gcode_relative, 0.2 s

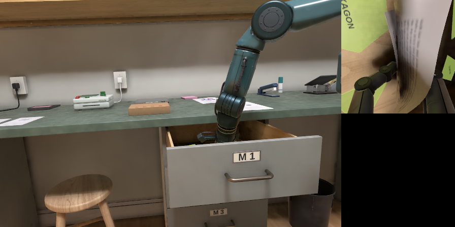R 459 310 36, 42 0 -91, 91 0 42, 0, tips 0 -6 121, 10 8 122, -10 7 121. Camera -228 532 336, 98 -8 -18, -9 -99 -5

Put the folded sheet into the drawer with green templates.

G91 G1 X-5.9 Y-0.4 Z-5.6 A0.2 B-1.0 C0.0 S0.0
